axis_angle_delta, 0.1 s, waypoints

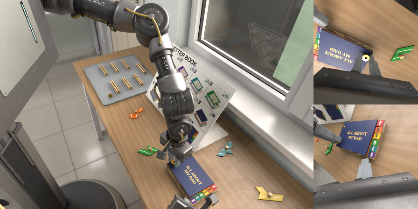R 543 -133 22, 6 69 -72, 83 -43 -35, 0. L 511 7 46, 0 0 -100, -66 75 0, 20. Base. Camera 454 -448 730, -1 75 -67, 100 1 0

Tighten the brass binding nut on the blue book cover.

right position: 0.0 0.0 0.1; rotation: -0.79 -0.60 0.07 0.7
left position: 0.0 0.0 0.0; rotation: 0.00 0.00 1.00 11.0; gripper: 3.4
base: 0.0 0.0 0.0
